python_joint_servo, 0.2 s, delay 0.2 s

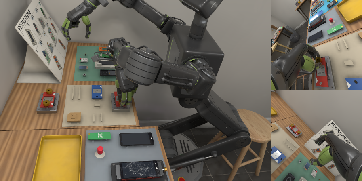R joints 115 19 -83 82 -95 82 -134, 531 -1 221, 0 0 -100, 94 35 0, 62, tips 15 8 124, 24 85 125, 7 85 125, -10 41 66, -21 39 60. L joints 119 32 -113 119 118 -109 -165, 326 200 45, -1 0 -100, 42 -91 -1, 17, tips 15 -30 124, 24 -63 125, 5 -61 124, -10 -42 56, -22 -42 51. Torso joints 236. Camera 374 932 656, -11 -79 -60, -99 4 12
right.servo_j([2.000, 0.329, -1.440, 1.440, -1.659, 1.428, -2.339])
right.gripper.move(0.062)
right.move_thumb(0.015, 0.008, 0.124)
right.move_index(0.024, 0.085, 0.125)
right.move_middle(0.007, 0.085, 0.125)
right.move_ring(-0.010, 0.041, 0.066)
right.move_little(-0.021, 0.039, 0.060)
left.servo_j([2.073, 0.560, -1.968, 2.086, 2.063, -1.905, -2.883])
left.gripper.move(0.017)
left.move_thumb(0.015, -0.030, 0.124)
left.move_index(0.024, -0.063, 0.125)
left.move_middle(0.005, -0.061, 0.124)
left.move_ring(-0.010, -0.042, 0.056)
left.move_little(-0.022, -0.042, 0.051)
torso.move(0.236)

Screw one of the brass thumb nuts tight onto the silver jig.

right.gripper.move(0.063)
right.move_middle(0.007, 0.086, 0.125)
right.move_little(-0.021, 0.039, 0.059)
left.servo_j([2.075, 0.563, -1.971, 2.089, 2.057, -1.906, -2.878])
left.gripper.move(0.021)
left.move_thumb(0.015, -0.027, 0.124)
left.move_index(0.024, -0.067, 0.125)
left.move_middle(0.005, -0.064, 0.125)
left.move_ring(-0.011, -0.042, 0.056)
left.move_little(-0.021, -0.041, 0.051)
